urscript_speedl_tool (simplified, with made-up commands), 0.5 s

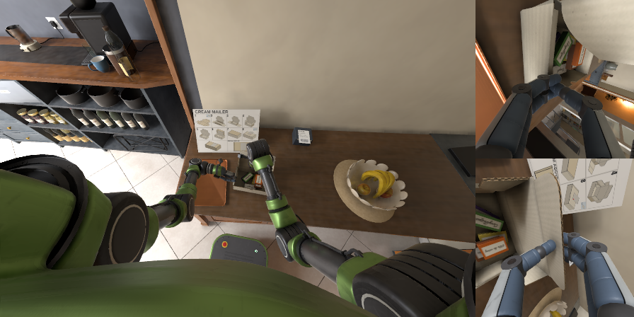R 99 734 462, 13 70 70, 13 -71 69, 0, tips 0 -6 142, 12 9 145, -12 9 145. L -21 890 388, 76 63 -13, 62 -78 -10, 0, tips 0 1 142, 12 1 145, -12 1 145. Base. Camera 969, 0 86 51, 100 0 0

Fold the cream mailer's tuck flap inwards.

right: speedl(in_tool([-0.001, -0.003, -0.006, -0.07, -0.01, -0.01]), a=5)
right: rq_move(255)
right: set_thumb([0.000, 0.000, 0.000])
right: set_index([0.000, 0.000, 0.000])
right: set_middle([0.000, -0.002, -0.001])
left: speedl(in_tool([-0.002, -0.016, 0.010, 0.00, 0.00, 0.00]), a=5)
left: rq_move(255)
left: set_thumb([0.000, -0.005, -0.001])
left: set_index([0.000, -0.001, -0.002])
left: set_middle([0.000, 0.001, -0.002])
set_base([0.000, 0.000, 0.000])
